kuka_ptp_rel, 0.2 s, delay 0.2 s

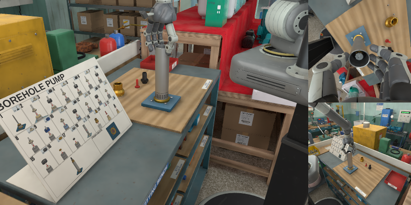R joints -56 16 -41 120 -1 55 1, 479 147 271, 2 -1 -100, 99 -14 2, 56, tips 0 -42 176, 30 37 178, 0 38 178, -30 37 178. Torso joints 880. Base. Camera -238 860 546, 65 -60 -47, -68 -73 0

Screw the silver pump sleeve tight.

PTP_REL {A1 -0.07, A2 -0.07, A3 -0.04, A4 0.06, A5 -0.04, A6 -0.03, A7 0.07}
GRIP(49.7)
SET_thumb({thumb_x 0.0, thumb_y 8.6, thumb_z -0.4})
SET_index({index_x 0.0, index_y 6.4, index_z 0.0})
SET_middle({middle_x 0.0, middle_y -4.7, middle_z -0.3})
SET_ring({ring_x 0.0, ring_y 7.4, ring_z 0.0})
